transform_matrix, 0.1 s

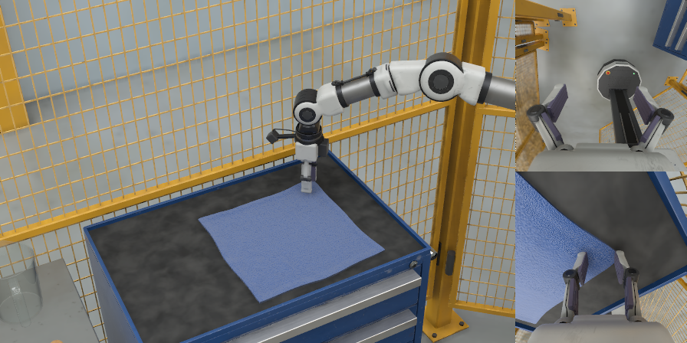R 584 -676 978, 0 0 -100, -67 -74 0, 41. L 563 248 1147, 0 0 -100, 0 -100 0, 96. Camera 1354 716 2148, -34 -74 -58, -90 44 -4
right matrix: 0.743 -0.669 0.002 0.584 -0.669 -0.743 0.002 -0.676 0.000 -0.002 -1.000 0.978; gripper: 0.041
left matrix: 1.000 0.000 -0.001 0.563 0.000 -1.000 0.000 0.248 -0.001 0.000 -1.000 1.147; gripper: 0.096

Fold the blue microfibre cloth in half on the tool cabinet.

right matrix: 0.743 -0.669 0.000 0.585 -0.669 -0.743 0.001 -0.677 -0.001 -0.001 -1.000 0.978; gripper: 0.042
left matrix: 1.000 0.000 -0.001 0.564 0.000 -1.000 0.000 0.247 -0.001 0.000 -1.000 1.147
